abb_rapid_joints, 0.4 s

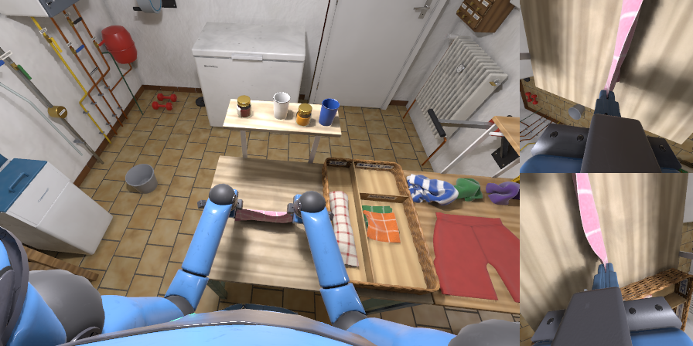R joints -17 1 101 0 -83 -74, 497 -89 124, 31 10 -94, 95 0 31, 2. L joints -11 -1 103 -3 -85 -80, 495 151 124, 31 0 -95, -95 0 -31, 2. Torso joints 802. Base. Head 6 54. Camera 103 8 918, 58 6 -81, 10 -99 0
T_ROB_R: MoveAbsJ [-16.9,1.1,101.2,0.0,-83.2,-73.7], vmax, fine, tool0;
T_ROB_R: g_MoveTo 2.1;
T_ROB_L: MoveAbsJ [-10.6,-0.6,103.3,-3.2,-84.6,-79.6], vmax, fine, tool0;
T_ROB_L: g_MoveTo 2.1;
Set_torso [801.6];
Set_base [0.0,0.0,0.0];
Set_head [5.7,54.2];

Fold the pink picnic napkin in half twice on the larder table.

T_ROB_R: MoveAbsJ [-18.4,-4.0,101.9,-0.6,-77.6,-72.7], vmax, fine, tool0;
T_ROB_R: g_MoveTo 3.0;
T_ROB_L: MoveAbsJ [-11.7,-6.0,103.9,-4.0,-78.6,-78.1], vmax, fine, tool0;
T_ROB_L: g_MoveTo 3.0;
Set_base [-0.1,-0.2,0.0];
